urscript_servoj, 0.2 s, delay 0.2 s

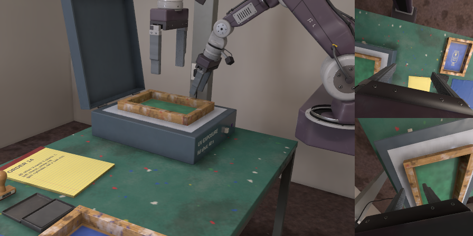R joints -7 47 80 -4 33 10, 603 -129 173, 35 0 -94, -1 100 0, 55. L joints 15 31 62 0 86 -15, 478 299 353, 0 0 -100, 0 100 0, 110. Torso joints 705. Camera -15 1116 550, 46 -82 -34, -86 -50 4
servoj([-0.1271, 0.8171, 1.3984, -0.0771, 0.5693, 0.1798]) # right
rq_move(127) # right
servoj([0.2607, 0.5480, 1.0864, 0.0003, 1.5082, -0.2607]) # left
rq_move(0) # left
set_torso([0.705])

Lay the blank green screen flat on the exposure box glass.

servoj([-0.1723, 0.5617, 1.6271, -0.1053, 0.6100, 0.2421]) # right
rq_move(76) # right
servoj([0.2601, 0.5509, 1.0821, 0.0002, 1.5092, -0.2601]) # left
